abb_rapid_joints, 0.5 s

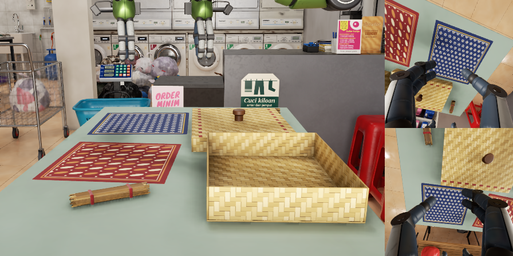R joints -32 26 82 -40 -99 -107, 579 13 999, 0 0 -100, -64 77 0, 49, tips 0 -34 146, 12 32 146, -12 32 146. L joints -2 39 60 30 -72 129, 737 145 999, 0 0 -100, 64 -77 0, 49, tips 0 34 145, 12 -32 146, -12 -32 146. Torso joints 737. Base. Camera 57 1059 1088, 45 -86 -25, -89 -47 -1
T_ROB_R: MoveAbsJ [-32.5,25.7,81.8,-40.2,-98.7,-106.8], vmax, fine, tool0;
T_ROB_R: g_MoveTo 48.8;
T_ROB_R: Set_thumb [0.0,-33.5,145.6];
T_ROB_R: Set_index [11.5,32.4,146.4];
T_ROB_R: Set_middle [-11.5,32.3,146.4];
T_ROB_L: MoveAbsJ [-2.1,39.0,59.5,30.4,-71.9,129.1], vmax, fine, tool0;
T_ROB_L: g_MoveTo 48.5;
T_ROB_L: Set_thumb [0.0,33.5,145.3];
T_ROB_L: Set_index [11.5,-32.1,146.4];
T_ROB_L: Set_middle [-11.5,-32.1,146.4];
Set_torso [737.2];
Set_base [0.0,0.0,0.0];

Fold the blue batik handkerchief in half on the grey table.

T_ROB_R: MoveAbsJ [-32.4,25.5,82.2,-40.2,-98.8,-107.0], vmax, fine, tool0;
T_ROB_R: g_MoveTo 49.2;
T_ROB_R: Set_thumb [0.0,-33.2,145.0];
T_ROB_R: Set_index [11.5,32.7,146.5];
T_ROB_R: Set_middle [-11.5,32.7,146.5];
T_ROB_L: MoveAbsJ [-2.2,38.7,60.0,30.3,-72.0,129.3], vmax, fine, tool0;
T_ROB_L: g_MoveTo 48.6;
T_ROB_L: Set_thumb [0.0,33.3,145.1];
T_ROB_L: Set_index [11.5,-33.1,146.5];
T_ROB_L: Set_middle [-11.5,-33.1,146.5];
Set_base [43.4,115.1,-9.1];
